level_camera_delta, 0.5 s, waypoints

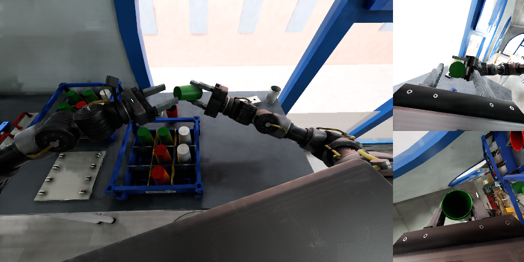R -20 350 427, -93 -25 28, -31 92 -23, 54. L -90 311 364, 80 7 60, 60 0 -80, 68. Base. Head -17 54. Camera 1451, 0 81 58, 100 0 0

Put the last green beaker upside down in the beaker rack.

R500499500498501501490 L533517523500498500500 B500500500
